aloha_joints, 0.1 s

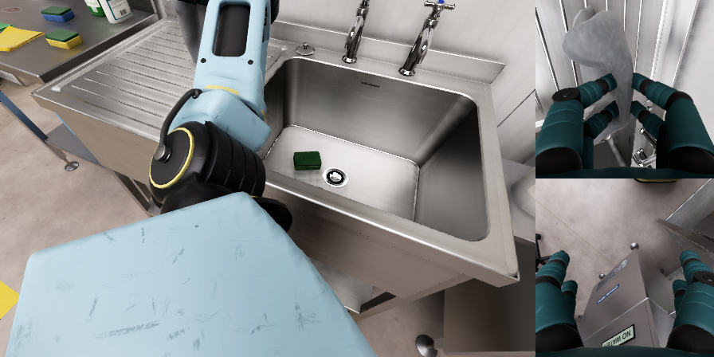R joints 145 54 -126 110 -59 91 136, 418 -242 1033, 0 0 -100, 0 100 0, 112, tips 19 -66 131, 19 66 131, -19 66 131, -19 -66 131. L joints 125 51 58 56 101 92 -64, 168 819 1089, 34 35 -87, 59 64 49, 5, tips 18 10 131, 19 -11 130, -19 -10 131, -19 12 132. Torso joints 610. Camera 77 71 1301, 20 56 -80, 94 -34 0
[2.187, 0.885, 1.020, 0.973, 1.760, 1.612, -1.111, 0.05, 0.018, 0.010, 0.131, 0.019, -0.011, 0.130, -0.019, -0.010, 0.131, -0.019, 0.012, 0.132, 2.523, 0.943, -2.204, 1.915, -1.031, 1.587, 2.373, 1.00, 0.019, -0.066, 0.131, 0.019, 0.066, 0.131, -0.019, 0.066, 0.131, -0.019, -0.066, 0.131, 0.610]

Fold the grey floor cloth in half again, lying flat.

[2.084, 0.913, 1.035, 0.991, 1.663, 1.714, -1.135, 0.00, 0.018, -0.003, 0.124, 0.019, 0.008, 0.121, -0.019, 0.012, 0.120, -0.019, -0.010, 0.121, 2.522, 0.943, -2.204, 1.915, -1.031, 1.586, 2.373, 1.00, 0.019, -0.066, 0.131, 0.019, 0.066, 0.131, -0.019, 0.066, 0.131, -0.019, -0.066, 0.131, 0.610]
